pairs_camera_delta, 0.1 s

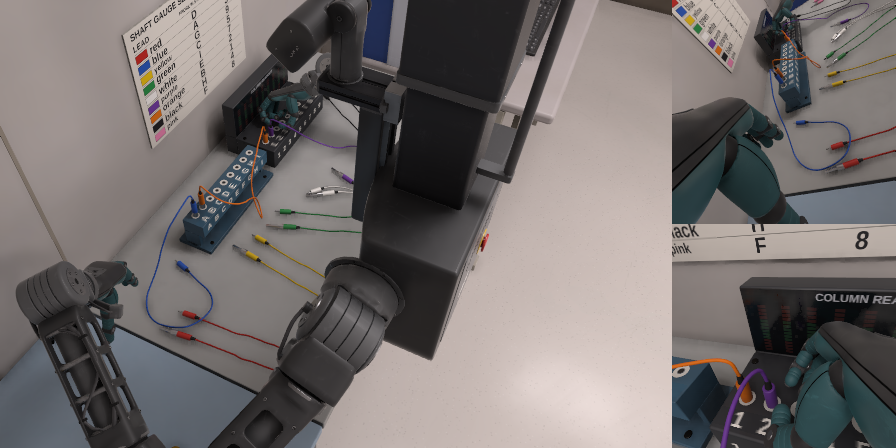R -165 -256 1632, -29 93 23, -90 -34 26, 12, tips 18 28 106, 17 66 108, 6 44 74, -10 40 69. L -380 148 1073, -3 65 76, -10 75 -65, 96, tips 15 12 123, 21 -106 124, 4 -106 125, -13 -107 122. Base. Camera 1148, 3 -65 -76

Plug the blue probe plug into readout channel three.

R: position x=+20 y=-32 z=-19 rotation rx=+0.2 ry=+2.6 rz=+1.1 grip=-1 thumb thumb_x=+1 thumb_y=+0 thumb_z=+0 index index_x=+0 index_y=+0 index_z=+0 middle middle_x=+0 middle_y=+0 middle_z=+1 ring ring_x=+0 ring_y=+0 ring_z=-3 | L: position x=+0 y=+0 z=+0 | base forward=+0 left=+0 turn_left=+0.0
